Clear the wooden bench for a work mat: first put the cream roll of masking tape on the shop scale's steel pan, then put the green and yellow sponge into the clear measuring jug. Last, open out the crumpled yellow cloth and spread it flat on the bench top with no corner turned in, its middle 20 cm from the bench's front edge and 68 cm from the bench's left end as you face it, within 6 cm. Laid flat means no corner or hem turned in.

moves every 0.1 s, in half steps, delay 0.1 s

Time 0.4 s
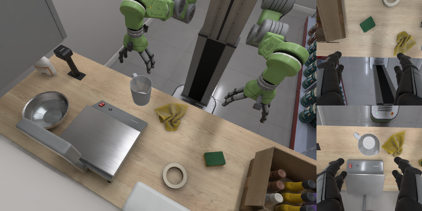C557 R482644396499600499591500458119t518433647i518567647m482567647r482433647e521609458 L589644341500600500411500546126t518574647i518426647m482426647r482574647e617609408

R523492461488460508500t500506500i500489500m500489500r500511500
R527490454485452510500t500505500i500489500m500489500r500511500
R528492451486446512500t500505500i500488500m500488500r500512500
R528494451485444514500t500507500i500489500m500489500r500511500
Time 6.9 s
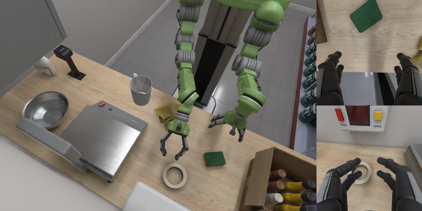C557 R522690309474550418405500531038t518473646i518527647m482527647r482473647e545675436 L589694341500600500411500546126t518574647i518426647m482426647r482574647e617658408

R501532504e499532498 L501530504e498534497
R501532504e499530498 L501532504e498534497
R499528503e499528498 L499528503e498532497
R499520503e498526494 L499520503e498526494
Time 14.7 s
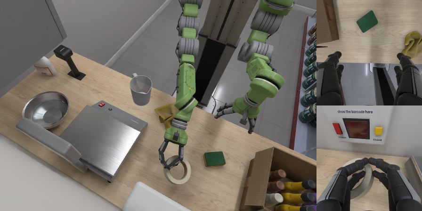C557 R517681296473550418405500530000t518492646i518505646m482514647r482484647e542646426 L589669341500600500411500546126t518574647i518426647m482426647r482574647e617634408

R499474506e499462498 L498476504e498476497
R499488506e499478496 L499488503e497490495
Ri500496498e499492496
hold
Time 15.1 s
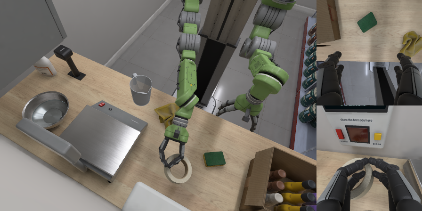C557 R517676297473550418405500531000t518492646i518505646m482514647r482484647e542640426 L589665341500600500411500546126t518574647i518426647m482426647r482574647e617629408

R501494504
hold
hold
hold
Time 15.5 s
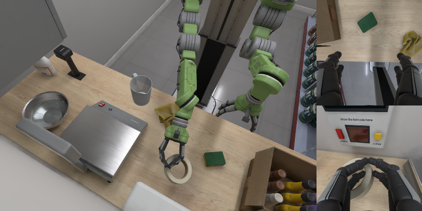C557 R517676296473550418405500531000t518492646i518505646m482514647r482484647e542640426 L589664341500600500411500546126t518574647i518426647m482426647r482574647e617629408

hold
hold
R492492510
R483486514
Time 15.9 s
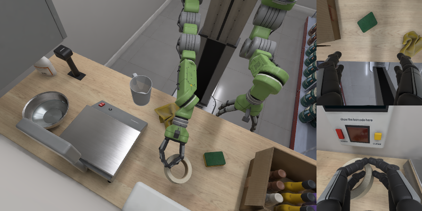C557 R517676296474550418405500530000t518492646i518505646m482514647r482484647e542640426 L589664341500600500411500546126t518574647i518426647m482426647r482574647e617629408

R472482519500502500500
R460480524499504498500
R446480531499506498500
R436480534500508500500
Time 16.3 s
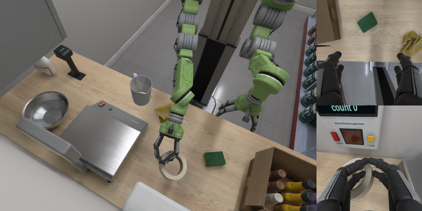C557 R510673300472550418405500532000t518492646i518505646m482514647r482484647e540641428 L589664341500600500411500546126t518574647i518426647m482426647r482574647e617629408

R427482538502510499500
R422486542503514498500
R420488543502516499500
R419488541502518499500
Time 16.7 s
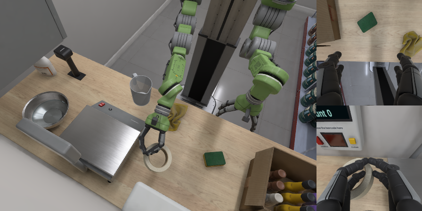C557 R494670307466552421408501540000t518492646i518505646m482514647r482484647e534643432 L589664341500600500411500546126t518574647i518426647m482426647r482574647e617629408

R421490540502518499500i500497498 L501498504
R419490541502520499500
R420494543500520500500
R422494542500520500500
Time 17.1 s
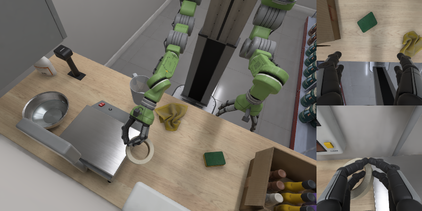C557 R479669315457553426414501551000t518492646i518505646m482514647r482484647e529644435 L589664341500600500411500546126t518574647i518426647m482426647r482574647e617629408

R422498542498520501500
R419500541498520501500
R419504541498518501500
R421504540499516503500
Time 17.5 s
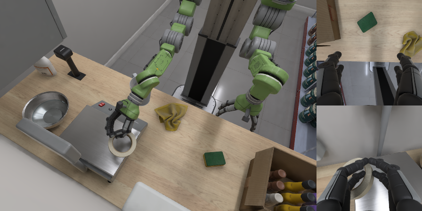C557 R459669324446552434423501564000t518492646i518505646m482514647r482484647e523645437 L589664341500600500411500546126t518574647i518426647m482426647r482574647e617629408

R424508540498516501500
R424510540497514502500
R424518540498512501500
R431524538498508501500i500496499
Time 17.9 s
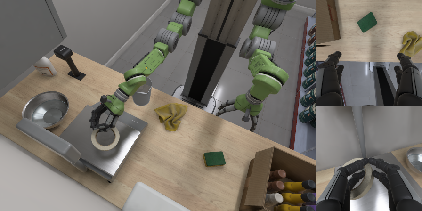C557 R444671331439551439429501571000t518492646i518505646m482514647r482484647e517645439 L589664341500600500411500546126t518574647i518426647m482426647r482574647e617629408

R448532530498504501500
R465538520
R483534511
R497530507
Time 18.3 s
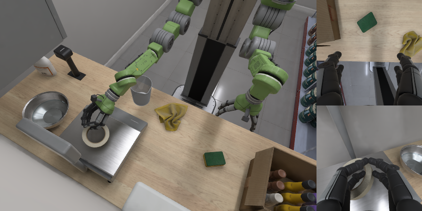C557 R431679337437550441432501573000t518492646i518505646m482514647r482484647e512647441 L589664341500600500411500546126t518574647i518426647m482426647r482574647e617629408

R505526504
R505524504
R504520502
R502518503
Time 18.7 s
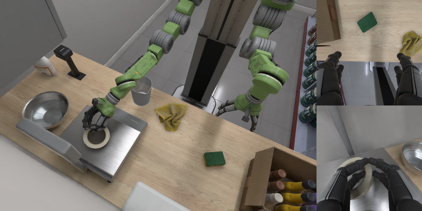C557 R431685337437550441432501573000t518492646i518505646m482514647r482484647e511649441 L589664341500600500411500546126t518574647i518426647m482426647r482574647e617629408

R502518503
R502514503
R502510503
R502506503
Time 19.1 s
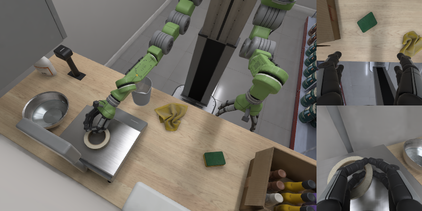C557 R431689337437550441432501573000t518492646i518505646m482514647r482485646e511650441 L589664341500600500411500546126t518574647i518426647m482426647r482574647e617629408

hold
hold
hold
R503500505m500496498 L501502497498494501500t500497500i500503500m500503500r500497500
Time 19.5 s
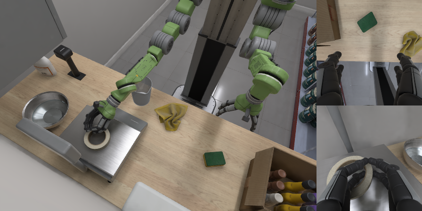C557 R431690337437550441432501573000t518492646i518505646m482514647r482485646e511651440 L589664341500600500411500546126t518574647i518426647m482426647r482574647e617629408

R503498505t500496500i500504500m500501499r500499499 L501506494499486503500t500492500i500509500m500509500r500491500
R503494505t500485501i500517501m500510500r500491500 L502512492501480504500t500488500i500512500m500512500r500488500
R503490505t500479501i500525501m500516501r500485501 L502514489499472506500t500489500i500511500m500511500r500489500
R504484507t500482500i500522500 L503518486497464507500t500492500i500511500m500511500r500489500e503526486
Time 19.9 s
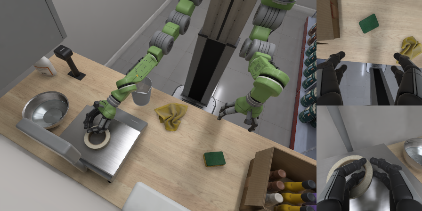C557 R432690337437550441432501573015t518483647i518513647m482519646r482481646e511651441 L589666339498600500407498536111t518564647i518437647m482437647r482563647e617631407

R505480508m500509500r500491500 L502520484498458508500t500494500i500511500m500511500r500489500e504524488
R509474511 L503520483499454510500t500495500i500504500m500504500r500496500e506526487
R512466514i500502500 L503520483499452510500t500494500i500504500m500504500r500496500e505528485
R508460526 L503520483499452510500t500499500i500501500m500501500r500499500e505528485
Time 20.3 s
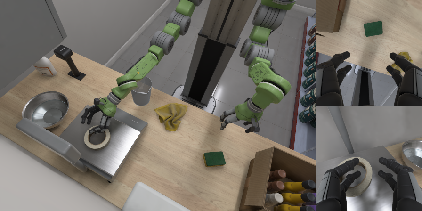C557 R433685339437550441432501573046t518469646i518531646m482530647r482470647e512652442 L589671335492600498400492505093t518555647i518446647m482446647r482554647e618636405

R502456539500502500500 L502522484502452511500t500497501i500515500m500515500r500485500
R494452557 L502520484502450511500t500501500i500501500m500501500r500499500
R486452569501502497500 L502520484502450511500t500498500i500501500m500501500r500499500
R478452584502504492500 L501520487503452512500t500497499i500495499m500495499r500505499
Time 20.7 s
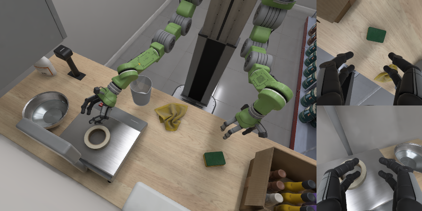C557 R433676347436550441433501574046t518469646i518531647m482531647r482469646e514654448 L589676331486599495406485469084t518553647i518453647m482453647r482547647e620643402

R475452590503508486500e493500522 L501520487504452514500e508518495
R470454594503510483500 L503518486506450513500i500499500m500499500r500501500e508516495
R469456595504512481500 L500518486506450513500
R467460596505514478500 L500520486506452513500
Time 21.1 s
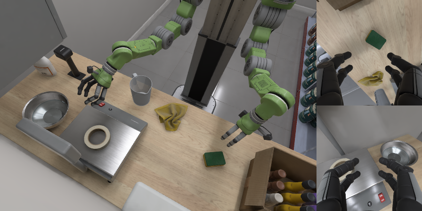C557 R427667366438557445437506577046t518469646i518531647m482531647r482469646e513656457 L589680327479598493425480437084t518550647i518450647m482450647r482550646e621648401

R466458594506516477500 L502518484506452513500
R465464597507518478500 L503520486506452513500
R465462597507518478500 L501522487506452513500
R465462597507518478500 L501522487509452513500
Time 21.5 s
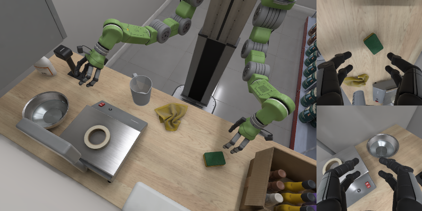C557 R421660383442567453446512583046t518469646i518531647m482531647r482469646e508650463 L589684324474596490450478416084t518550646i518450647m482450647r482550647e623655399

R464464598507520478500 L501522487510452515500
R463468596507520478500 L500524486510452515500
R466468594507518481500 L500528486510454515500
R469468587506516484500 L498526487510458515500
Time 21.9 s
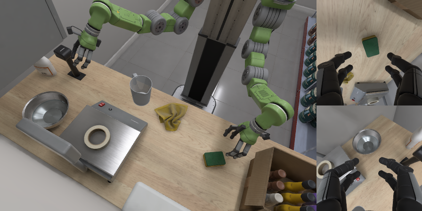C557 R413652407449578465462515591046t518469646i518531647m482531647r482469646e501641468 L588690320468594486489482402084t518550646i518450647m482450647r482550647e624661398

R472474578506514487500e479448523 L500524488509462513500e503514498
R478478565506510491500 L500522488508468512500e502514499
R485482553504508495500 L501522490505474508500e502514499
R489488538502506496500 L501522494504482507500e502512499
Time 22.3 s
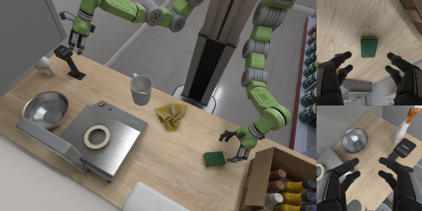C557 R408648421452583472470515594046t518469646i518531647m482531647r482469646e496632473 L587694317464592484514488402084t518550646i518450647m482450647r482550647e625665398

R492490524 L499514496503490505500e502506499
R496494512 Le499502498
L501502502500498500500
hold
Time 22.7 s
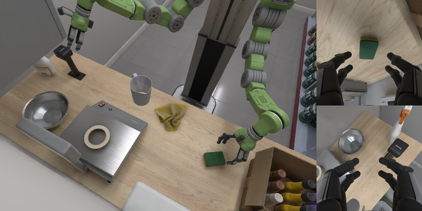C557 R405646426453585474473515595046t518469646i518531647m482531647r482469646e495630475 L587698316462591483523491403084t518550646i518450647m482450647r482550647e626667398

hold
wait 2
R504498499 L504498502
R506500498
L504498502
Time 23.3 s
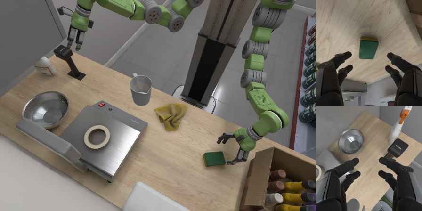C557 R406646426453585474473514595046t518469646i518531647m482531647r482469646e495630475 L587698316462591482524491403084t518550646i518450647m482450647r482550647e626667398

hold
hold
L499508503
L496520501
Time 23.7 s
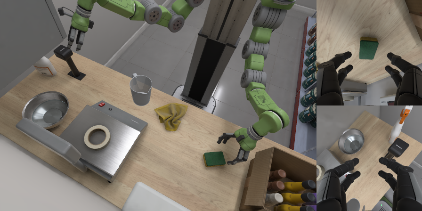C557 R406647426453584474473514595046t518469646i518531647m482531647r482469646e495630475 L587698316462591482524491403084t518550646i518450647m482450647r482550647e626667399

L494532499
L493536497
L491544497
L490546495
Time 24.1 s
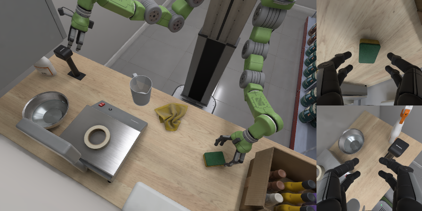C557 R406647426453584474473514595046t518469646i518531647m482531647r482469646e495630475 L585705316462591483523491403084t518550646i518450647m482450647r482550647e625669399

L491542497
L492534498
L494524499
L498516501
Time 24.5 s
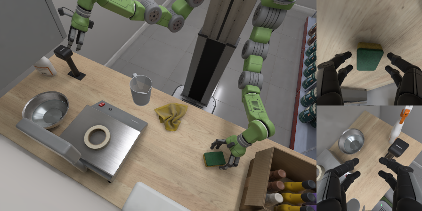C557 R406647426453584474473514595046t518469646i518531647m482531647r482469646e495630475 L583714314462591483523491403084t518550646i518450647m482450647r482550647e624671399

L501506502
hold
hold
Lt500494500i500505500m500505500r500495500
L501500502500502500500t500489500i500511500m500511500r500489500
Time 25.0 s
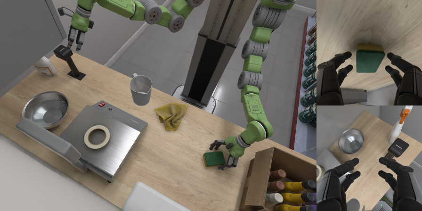C557 R406647426453584474473514595046t518469646i518531647m482531647r482469646e495630475 L583716314462591482524491403084t518550646i518450647m482450647r482550647e624672400

Lt500489500i500511500m500511500r500488500
Lt500493500i500512500m500512500r500488500
Lt500493500i500512500m500512500r500488500
Lt500490500i500506500m500510500r500495500
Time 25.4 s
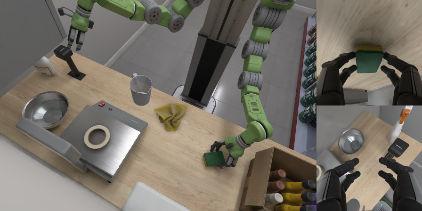C557 R406647426453584474473514595046t518469646i518531647m482531647r482469646e495630475 L583716314462591483523491403061t518539647i518462647m482462647r482537647e624672399

Lt500495500i500506500m500505500r500495500
Lt500495500i500506500m500504500r500497500
Lt500495500
Lt500494499i500506499m500507499r500494499
Lt500490498i500513497m500514497r500488497
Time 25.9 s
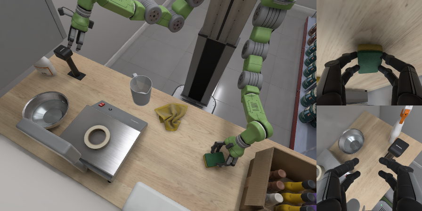C557 R406647426453584474473514595046t518469646i518531647m482531647r482469646e495630475 L583716314462591483523491403051t518534647i518467647m482469647r482530647e624672399

Lt500487497i500518495m500518495r500484496
Lt500487497
Lt500490498i500511498m500508498r500495499
Lt500493499i500505499m500502500r500501501
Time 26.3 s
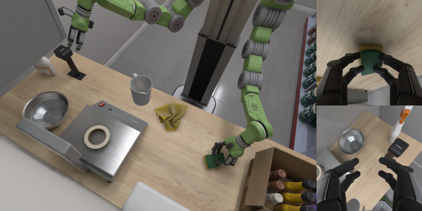C557 R406647426453584474473514595046t518469646i518531647m482531647r482469646e495630475 L583716314462591483523491403036t518528646i518476645m482482644r482516643e624672399

Lt500495500i500503500m500500501r500504502
Lt500496500i500502500m500499501r500504502
Li500502500m500499501r500504501
Lt500496499i500502500r500503501
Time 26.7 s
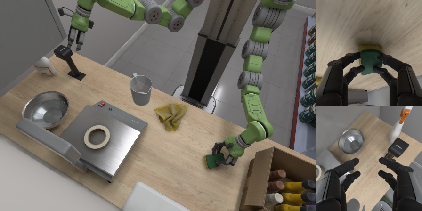C557 R406647426453584474473514595046t518469646i518531647m482531647r482469646e495630475 L583716314462591483523491403036t519527647i518475646m482481645r482517645e624672399

Li500502500m500500501r500503501
Lt500496499
L501492504
L495478508t500497499i500503499m500501499r500502500
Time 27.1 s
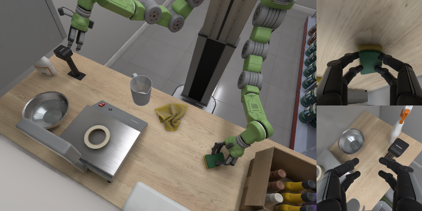C557 R406647426453584474473514595046t518469646i518531647m482531647r482469646e495630475 L583716314462591483523491403040t519528647i518472647m482477647r482521646e624672399

L487464513
L478448521
L467440534497504499500
L451436546494510494500
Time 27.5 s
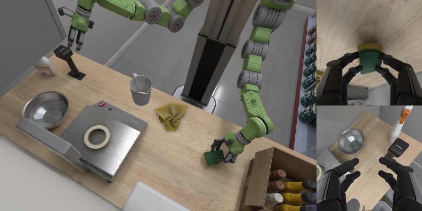C557 R406647426453584474473514595046t518469646i518531647m482531647r482469646e495630475 L580709317462591483523491403042t519529647i518471647m482476646r482523646e623671401

L440434554490516492500
L431436559486522490500
L429438563484528487500
L429442563482532483500
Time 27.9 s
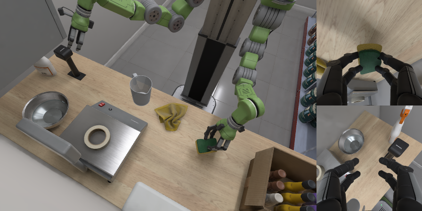C557 R406647426453585474473514595046t518469646i518531647m482531647r482469646e495630475 L568696328465591480512483402042t519529647i518471647m482476646r482523646e616670406

L428446566480534480500
L427450567479538478500
L425452568477542477500
L425452568479542475500
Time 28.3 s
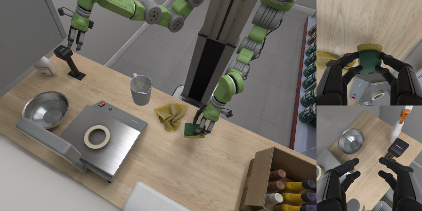C557 R406647426453585474473514595046t518469646i518531647m482531647r482469646e495630475 L552684341472592473484468407042t519529647i518471647m482476646r482523646e607667413

L425456568480542473500
L423456569480544473500
L423458569480546473500
L423462569480544470500
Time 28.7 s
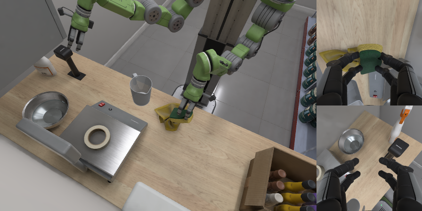C557 R406647426453584474473514595046t518469646i518531647m482531647r482469646e495630475 L538676354480592467453461420042t519529647i518471647m482476646r482523646e595659420

L422466570482544469500m500501500
L422466570483544470500
L423470572485542469500
L421472573486540468500
